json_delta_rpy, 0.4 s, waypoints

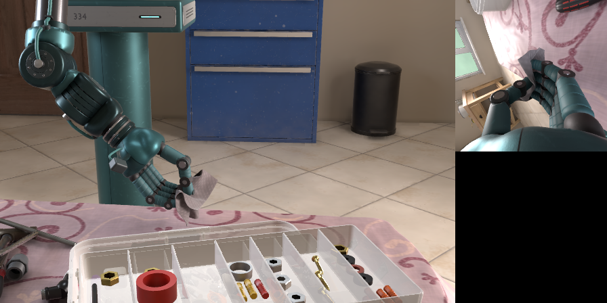R 625 271 491, 8 74 -67, -7 -66 -74, 0, tips 0 -6 142, 35 6 145, 12 8 146, -12 8 146, -35 6 145. Camera 1595 414 886, -95 -6 -31, -7 100 0

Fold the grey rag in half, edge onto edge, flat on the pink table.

{"arm": {"position": {"x": -4.0, "y": -34.0, "z": -20.2}, "rotation": {"roll": -0.3, "pitch": 0.3, "yaw": -0.2}, "thumb": {"thumb_x": 0.0, "thumb_y": 2.7, "thumb_z": -1.1}, "index": {"index_x": 0.0, "index_y": -0.1, "index_z": 0.0}, "middle": {"middle_x": 0.0, "middle_y": -1.4, "middle_z": -0.3}, "ring": {"ring_x": 0.0, "ring_y": -1.6, "ring_z": -0.3}, "little": {"little_x": 0.0, "little_y": 0.8, "little_z": 0.1}}}
